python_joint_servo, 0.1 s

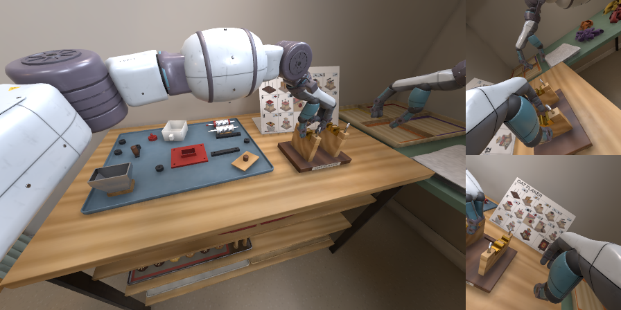R joints 111 88 -58 100 89 -63 7, 705 -590 166, 10 4 -99, 99 10 10, 47, tips 21 25 153, 30 91 154, 6 92 154. L joints 135 6 -89 84 98 -52 0, 704 -329 130, 2 -7 -100, -20 98 -7, 24, tips 21 -27 153, 22 -89 155, 9 -53 90. Torso joints 279. Camera 264 -9 400, 78 -8 -62, -11 -99 0
right.servo_j([1.929, 1.536, -1.015, 1.748, 1.558, -1.105, 0.126])
right.gripper.move(0.047)
right.move_thumb(0.021, 0.025, 0.153)
right.move_index(0.030, 0.091, 0.154)
right.move_middle(0.006, 0.092, 0.154)
left.servo_j([2.349, 0.111, -1.552, 1.472, 1.710, -0.902, 0.000])
left.gripper.move(0.024)
left.move_thumb(0.021, -0.027, 0.153)
left.move_index(0.022, -0.089, 0.155)
left.move_middle(0.009, -0.053, 0.090)
torso.move(0.279)

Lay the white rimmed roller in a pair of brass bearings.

right.gripper.move(0.046)
right.move_thumb(0.021, 0.024, 0.153)
right.move_middle(0.006, 0.091, 0.154)
left.gripper.move(0.025)
left.move_thumb(0.022, -0.027, 0.153)
left.move_index(0.022, -0.089, 0.154)
left.move_middle(0.009, -0.054, 0.093)
